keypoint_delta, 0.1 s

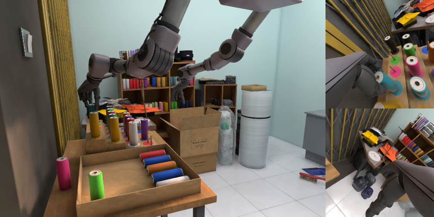R 93 236 1364, 0 100 0, -55 0 84, 96, tips 15 -12 123, 26 105 124, 5 106 125, -16 106 122, -40 102 103. L -327 188 969, 1 100 0, 75 -1 -66, 31, tips 15 -23 124, 22 -69 125, 5 -69 125, -12 -43 56, -28 -40 51. Base. Camera 420, 0 20 98, 100 2 0

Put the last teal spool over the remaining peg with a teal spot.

R500500500 L500519500489500510511500490t501483496i499509498m500509497r500500500l500500500
